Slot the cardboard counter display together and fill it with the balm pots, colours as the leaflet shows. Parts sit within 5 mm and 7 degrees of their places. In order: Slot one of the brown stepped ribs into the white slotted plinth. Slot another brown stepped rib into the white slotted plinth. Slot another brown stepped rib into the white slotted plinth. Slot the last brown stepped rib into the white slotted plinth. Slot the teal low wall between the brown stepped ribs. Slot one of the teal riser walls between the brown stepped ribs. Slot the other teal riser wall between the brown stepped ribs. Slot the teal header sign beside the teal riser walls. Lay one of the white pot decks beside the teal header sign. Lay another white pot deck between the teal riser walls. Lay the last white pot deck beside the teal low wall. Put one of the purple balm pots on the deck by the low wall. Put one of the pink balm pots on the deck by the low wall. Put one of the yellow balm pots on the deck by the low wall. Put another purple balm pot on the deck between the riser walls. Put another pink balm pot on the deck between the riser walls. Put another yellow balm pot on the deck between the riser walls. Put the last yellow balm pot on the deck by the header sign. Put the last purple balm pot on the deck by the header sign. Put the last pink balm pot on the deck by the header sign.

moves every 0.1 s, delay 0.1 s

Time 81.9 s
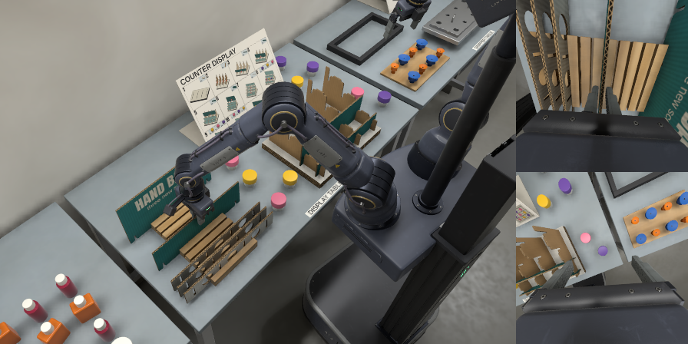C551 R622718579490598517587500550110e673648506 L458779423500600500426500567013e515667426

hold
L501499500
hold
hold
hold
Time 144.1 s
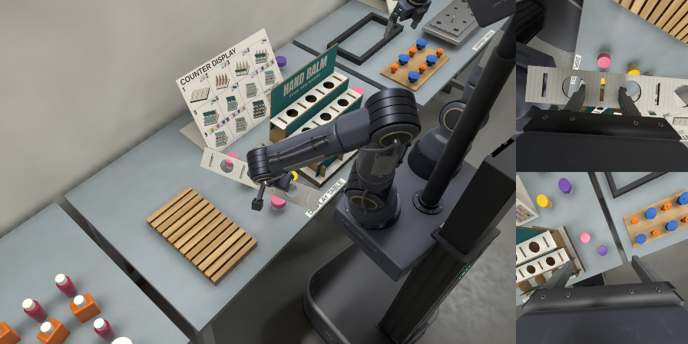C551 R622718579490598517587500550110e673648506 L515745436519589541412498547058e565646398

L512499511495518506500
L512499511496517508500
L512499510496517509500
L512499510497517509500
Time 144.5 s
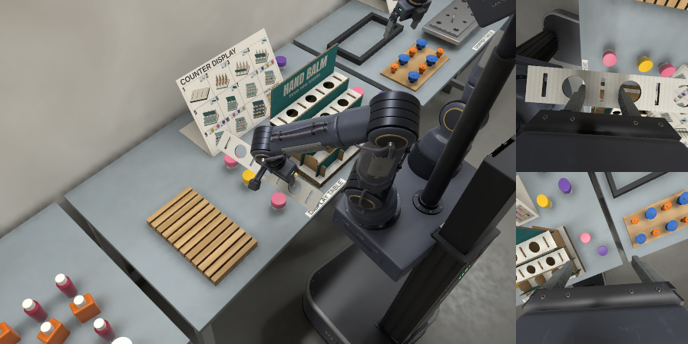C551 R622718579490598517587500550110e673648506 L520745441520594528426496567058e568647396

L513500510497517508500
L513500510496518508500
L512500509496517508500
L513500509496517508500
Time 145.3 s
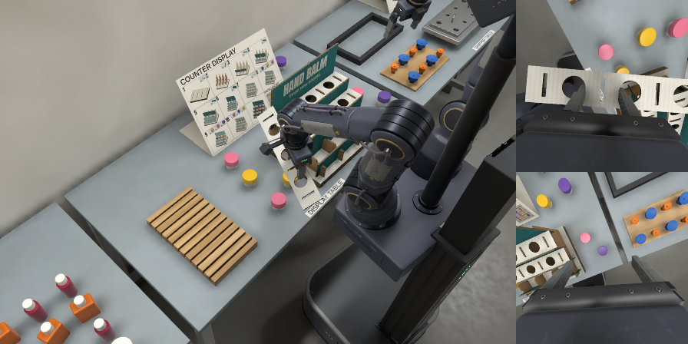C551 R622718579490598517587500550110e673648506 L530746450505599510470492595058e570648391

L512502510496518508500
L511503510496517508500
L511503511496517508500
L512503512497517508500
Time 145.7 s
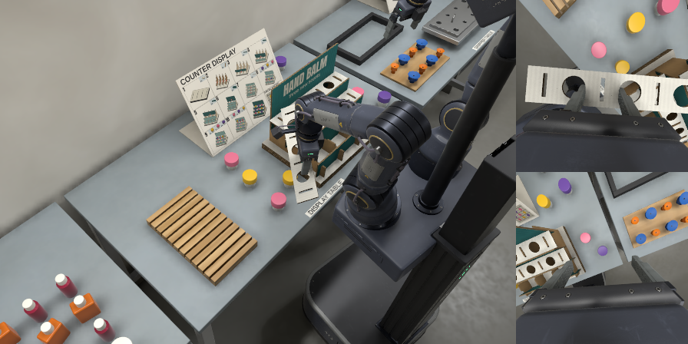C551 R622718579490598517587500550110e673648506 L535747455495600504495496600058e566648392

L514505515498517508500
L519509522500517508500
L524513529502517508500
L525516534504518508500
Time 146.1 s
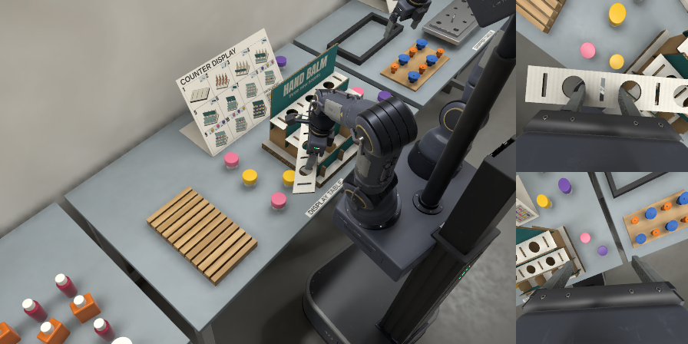C551 R622718579490598517587500550110e673648506 L542750463484599504520499598058e557648398

L524518535505518508500
L524519536505518508500
L525520536504518507500
L526520536504517507500
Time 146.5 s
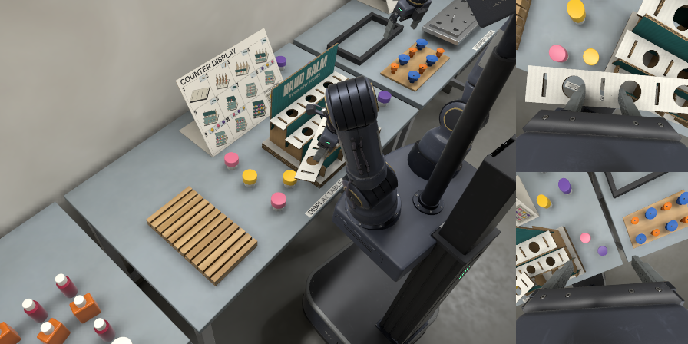C551 R622718579490598517587500550110e673648506 L551758478475596515545498589058e543649420

L525520536505517508500
L523522537504516507500e500513571
L520523536503513506500e506516567
L516524533502508504500e507519559
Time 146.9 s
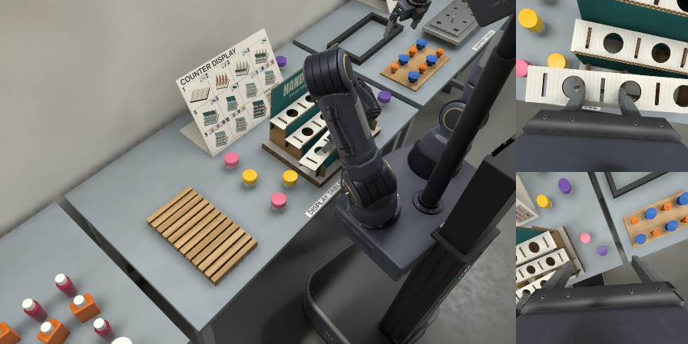C551 R622718579490598517587500550110e673647506 L561767494470592526565500576058e541654449

L511522527e505519545
L505513515
L501504505501500500500
hold
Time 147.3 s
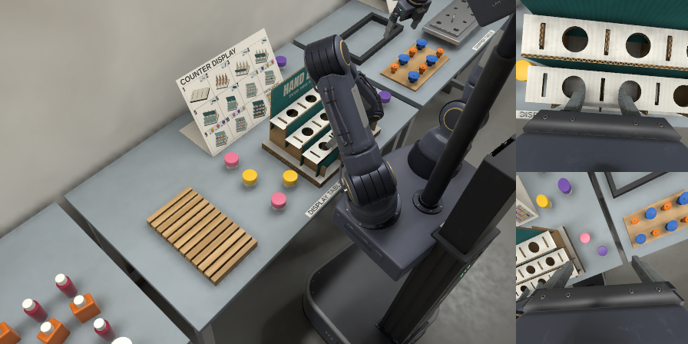C551 R622719580490598517587500550110e673648506 L565774503469591528568501573058e542660461

hold
hold
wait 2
L499499498
hold
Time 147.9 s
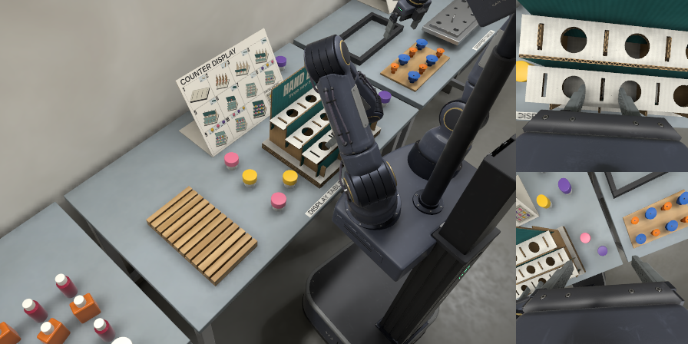C551 R622718579490598517587500550110e673648506 L565774503469591529568500573058e542659461

hold
hold
L498502501
L496504503
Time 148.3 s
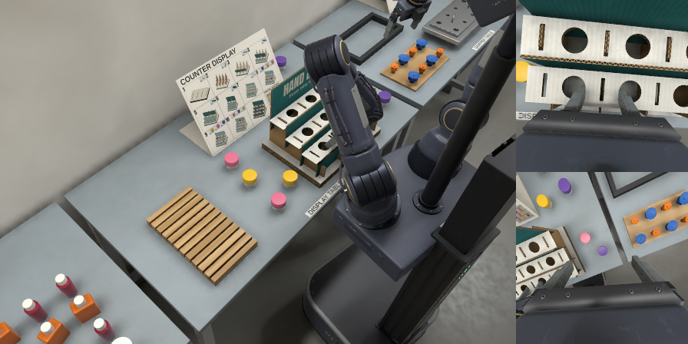C551 R622718579490598517587500550110e673648506 L565774503469591529568500573058e542660461

L497506502
L499507500
L500507499
L501507499
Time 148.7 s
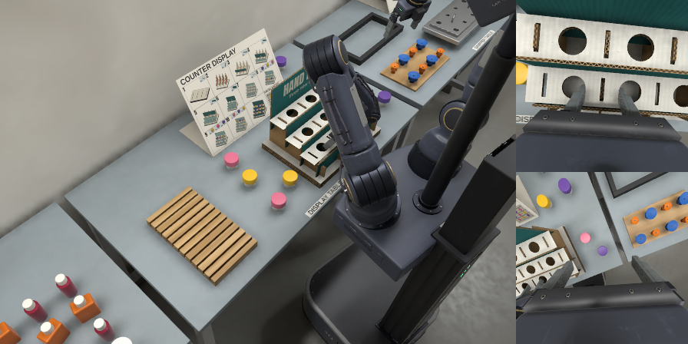C551 R622718579490598517587500550110e673648506 L564777504469591529568500573058e541661464

L501506498
L501504498
hold
L500500499
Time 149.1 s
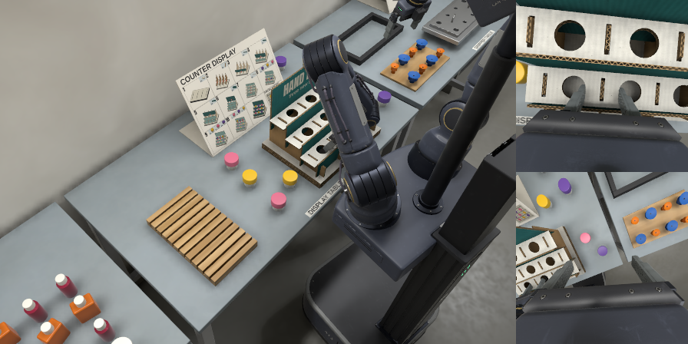C551 R622718579490598517587500550110e673648506 L564779504469591529568500573058e542663466

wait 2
R500512497499496499462 L500501499
R501527496498492498500 L500502499500501501530
R502540495497488497500 L500502499
R502546495497486496500 L501498498500500500500
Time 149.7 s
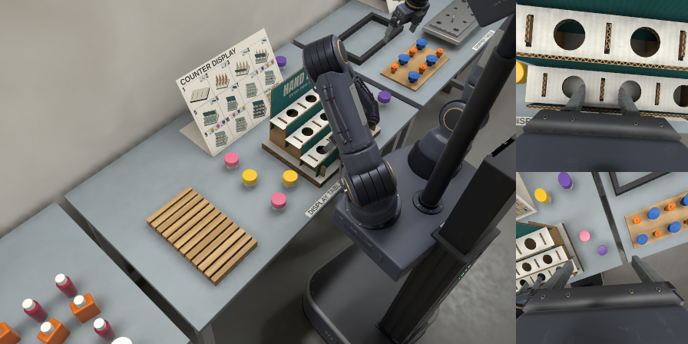C551 R622726579491598515583500556106e671648509 L564780504469590529569500573058e542663467

R501549494497485496500 L503485495
R501549494497485496500 L503469493
R502550494496484496500 L493461489499500500500
R502548494496484496500 L479463486498500499500
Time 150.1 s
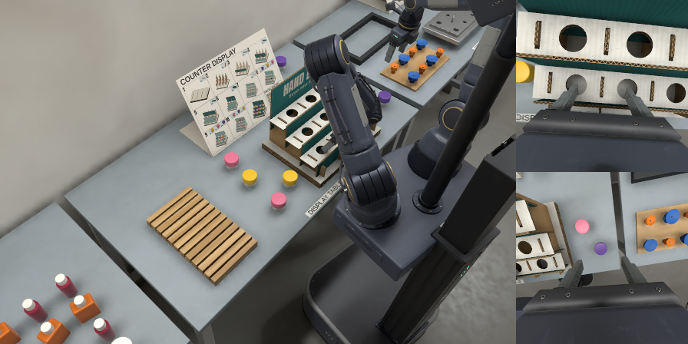C551 R623747577494600508568498573072e665650518 L565772502469591529569500573088e542656455

R501549494497485496500 L466467485498500497500
R502547495497485497500 L459469485498500497500
R502539496497488497500 L457471485497500497500
R502529497498491498500 L456471484497500498500
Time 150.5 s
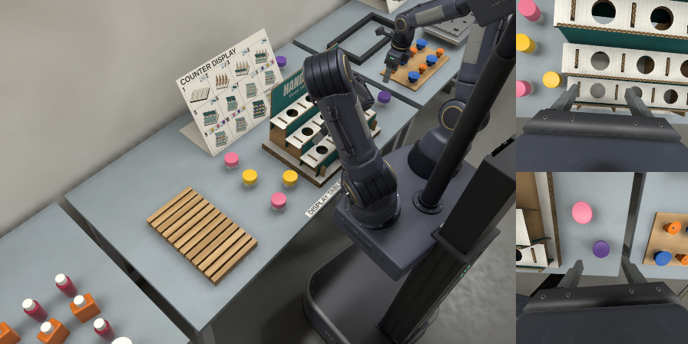C551 R624767575498600501551500586072e658656530 L550758496472592526568500573088e540650427

R501515497500495499500 L457472484497500498500
L456471484497500498500
R500499499500500500500 L456470484497501497500
L455471484497501497500
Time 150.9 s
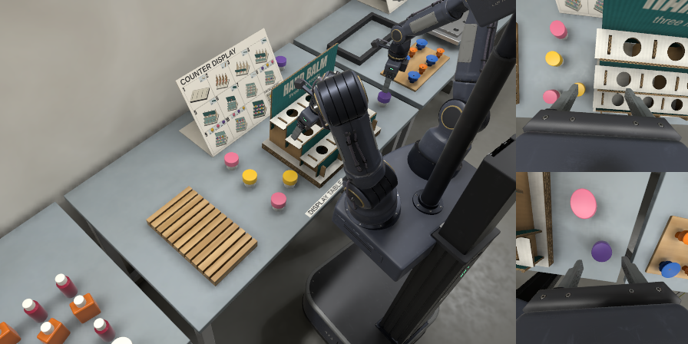C551 R624773574500600500545500589072e657657532 L532746490476594523568500573088e547648409

L456471485497500498500
L457471485497500498500
L456470484497500498500
L456471484497500497500
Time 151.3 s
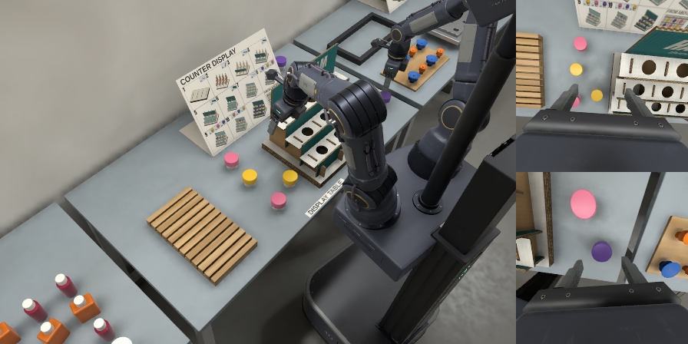C551 R624773575500600500545500589072e657657532 L514734484480596519568500573088e551648405

L456472485497500498500
L456472485497500498500
L464476486497500498500
L472481489498500498500
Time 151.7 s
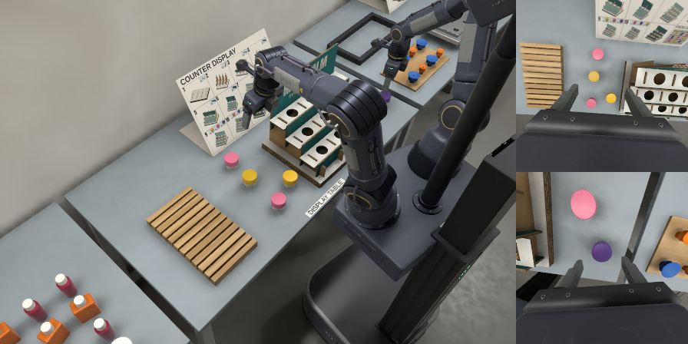C551 R624773575500600500545500589072e657657532 L496722478484598515568500573088e549648406

L484489494
hold
hold
L501499499
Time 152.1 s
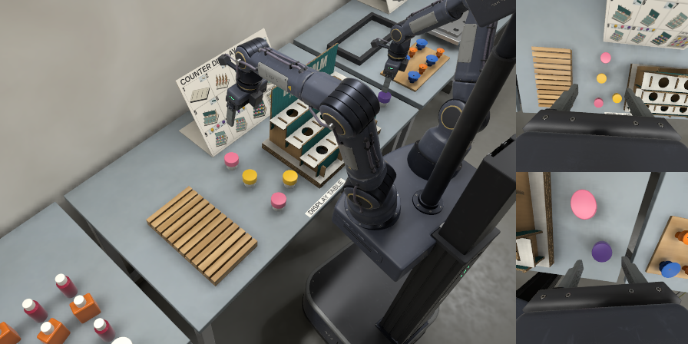C551 R624773575500600500545500589072e657657532 L490719476486598514568500573088e547648407

R501501499
R500510499
R501520499
R501526499
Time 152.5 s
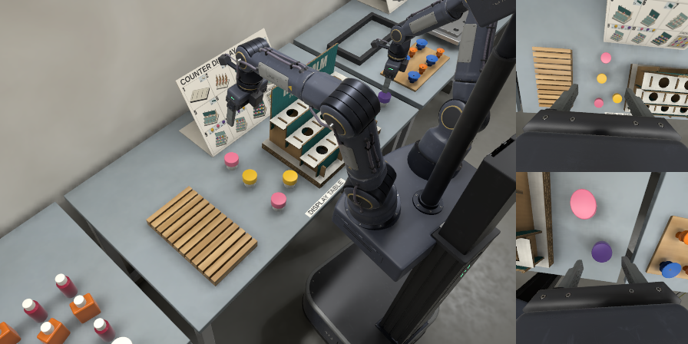C551 R624776575500600500545500589072e655659534 L490719475485598514568500573088e547648407

R501527499
R501524499
R501519500500500500460
R500511500500500500460
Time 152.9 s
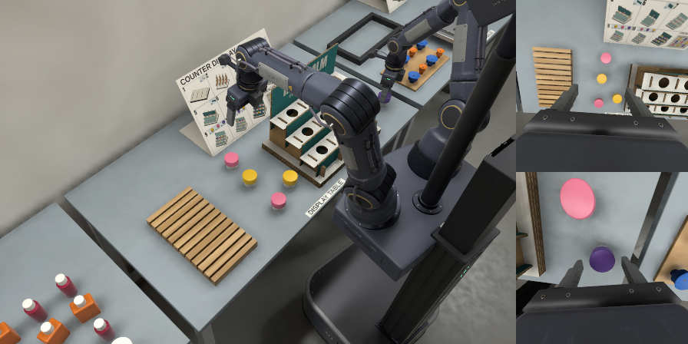C551 R624786574500600500545500589072e651664540 L490719476485598514568500573088e547648407

R500504499501500500460
R501500499
hold
R500499500500500500460
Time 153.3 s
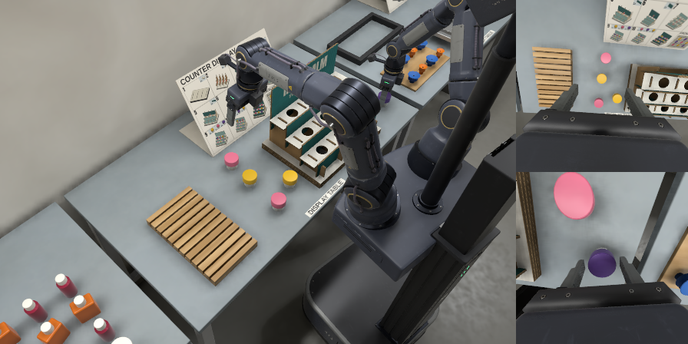C551 R624789575500600501545500589051e651664541 L490719476485598514568500573088e547648407

R500499500500500500490
R500499499500500500490
R500499499500500500490
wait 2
R501487499
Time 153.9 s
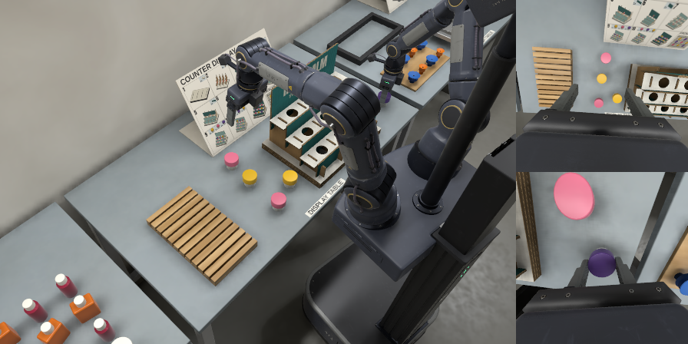C551 R624789575500600500545500589048e651664541 L490719476485598514568500573088e547648407

R501474499
R498463496
R495460491
R489459484500502500500
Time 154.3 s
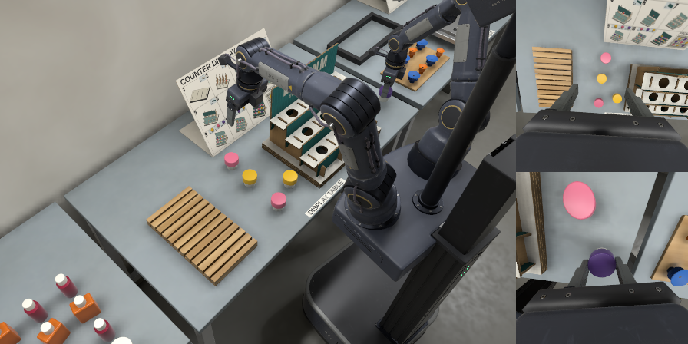C551 R623778574500600501545499589048e655658533 L490719476485598514568500573088e547648407

R483462476499505500500
R477466468499506500500
R474472464500506500500
R472478461500506500500
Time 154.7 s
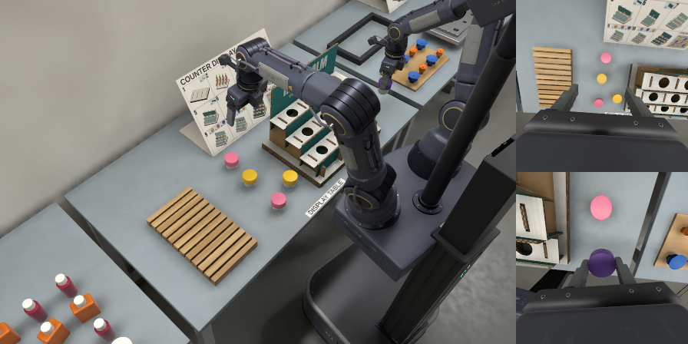C551 R616763563500600500551500586048e658651522 L490719475485598514568500573088e547648407

R470483458500507500500
R469489457499507500500
R469495457499507500500
R469503458500507501500
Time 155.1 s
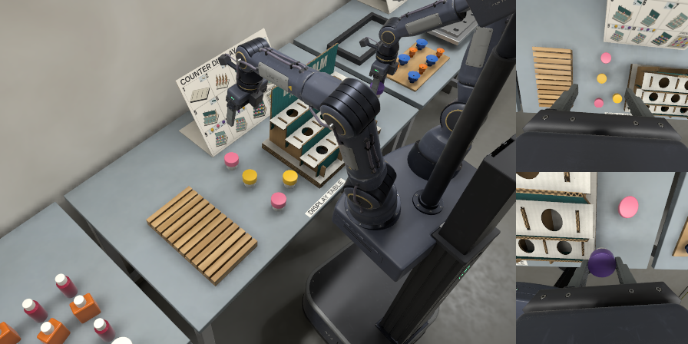C551 R603756546500600500559499581048e656649517 L490719475485598514568500573088e547648407

R470509460500507501500
R474516471500506501500
R482519485
R490514494499501500500
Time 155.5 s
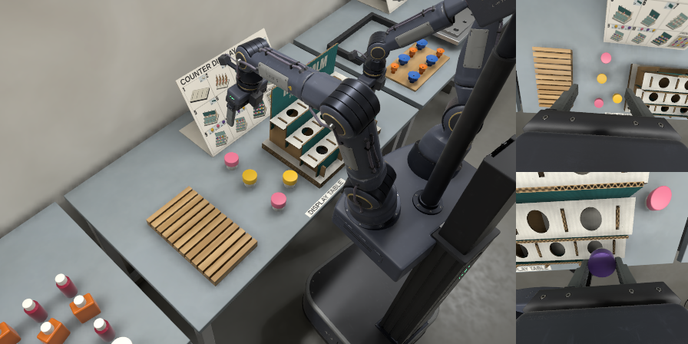C551 R591762532500600501566499575048e646650518 L490719475485598514568500573088e547648407

hold
hold
R502499500
hold
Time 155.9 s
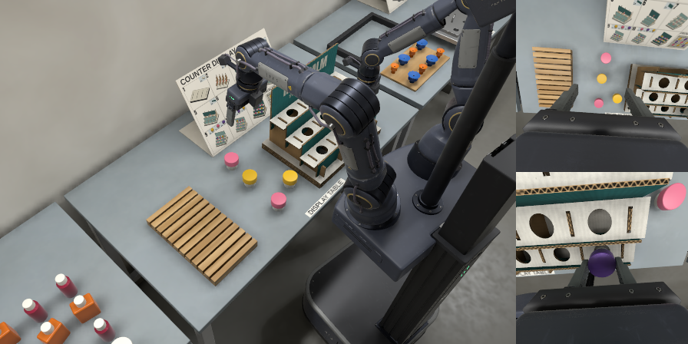C551 R589764531500600500566500575048e644650518 L490719475485598514568500573088e547648407

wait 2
R501500500
hold
R501499500
R501499500
hold
R501503499
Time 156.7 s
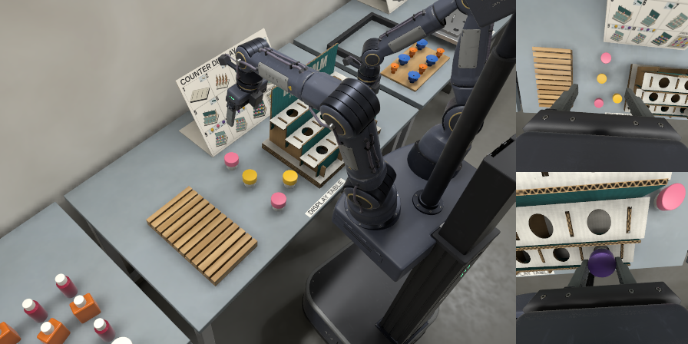C551 R590764532500600500566500575048e644650519 L490719475485598514568500573088e547648407

R501509499
R502515499
R501518499
R501518499
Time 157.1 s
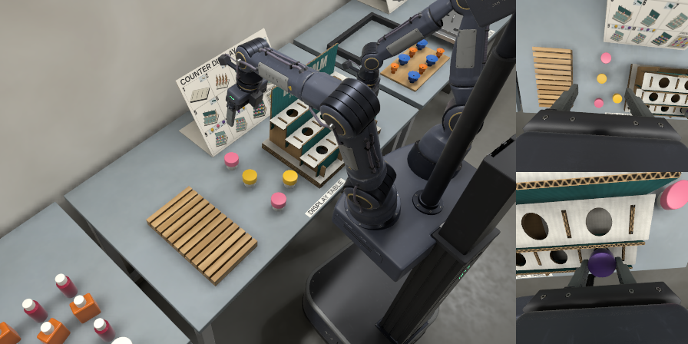C551 R590769531500600500566500575048e640652520 L490719475485598514568500573088e547648407

R501518500
R501512500
R501506499
hold
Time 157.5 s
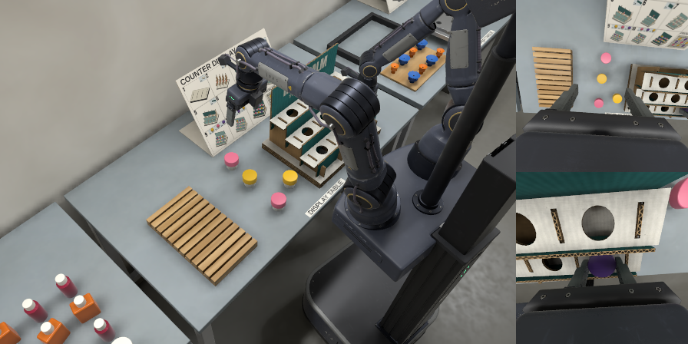C551 R590775532500600500566500575048e636654522 L490719476485598514568500573088e547648407

hold
R501499500
R501499500500500501513
hold
hold
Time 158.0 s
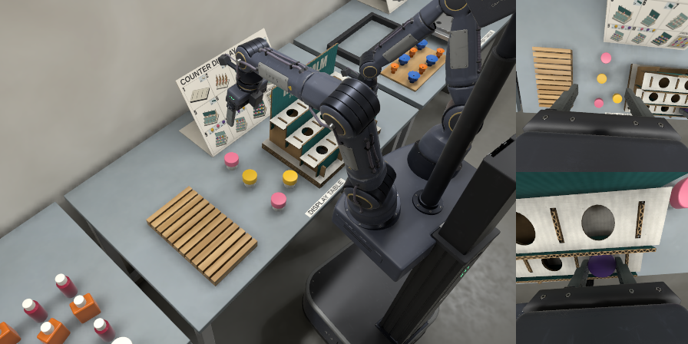C551 R590775532500600500566500575048e636653522 L490719475485598514568500573088e547648407

hold
hold
hold
hold
hold
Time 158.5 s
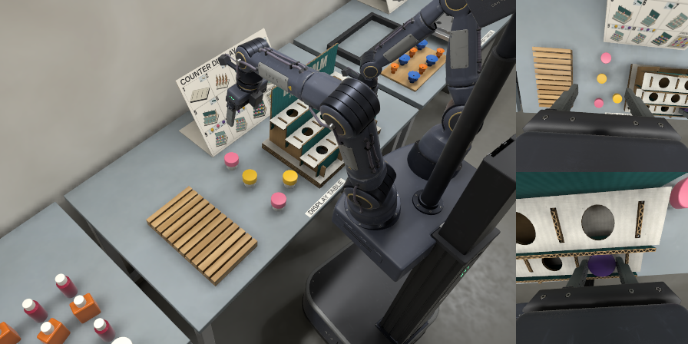C551 R590775531500600500566500575061e636653522 L490719475485598514568500573088e547648407

hold
hold
R501491500
R501476500
R505463504501501500500
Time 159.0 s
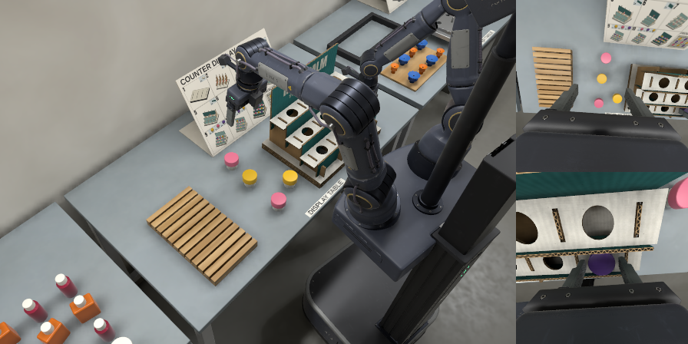C551 R590771532499600500566500575061e640652521 L490719476485598514568500573088e547648407

R511459512501503501500
R517460523502505502500
R522464531503506502500
R525465535504507502500
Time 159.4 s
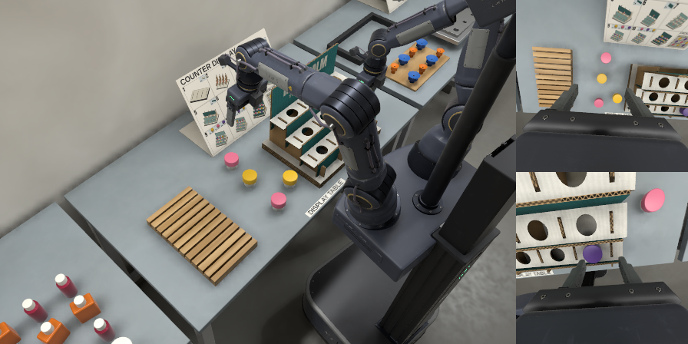C551 R596754540497600503571500571061e655648515 L490719475485598514568500573088e547648407

R526467536504507502500
R526467536503507502500
R526467536503507502500
R526466536504508503500
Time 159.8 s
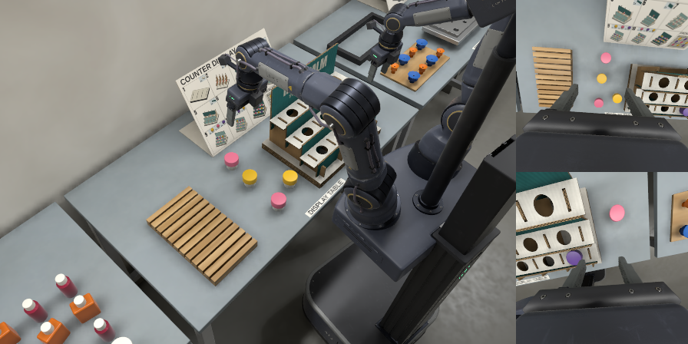C551 R606740556494600508578499563061e666647510 L490719476485598514568500573088e547648407

R526466536504508503500
R526466535504507502500
R526466536504507502500
R524469533504507502500
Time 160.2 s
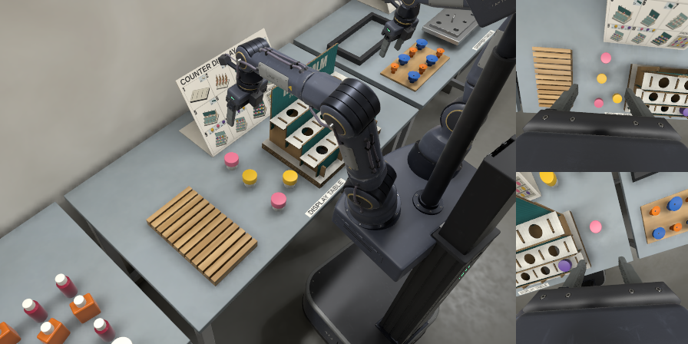C551 R616726571491599514584500554061e672647506 L490719476485598514568500573088e547648407

R520474527503506502500
R514481518
R507491508
R502498502501501500500
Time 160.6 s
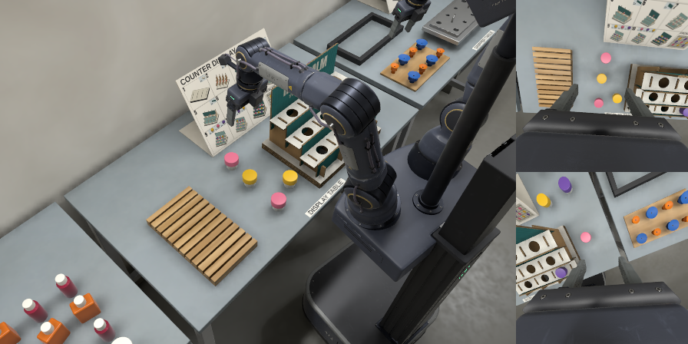C551 R622719579490598517587500550061e673647506 L490719476485598514568500573088e547648407

hold
R500500499500500500500
B500499504
B500495515
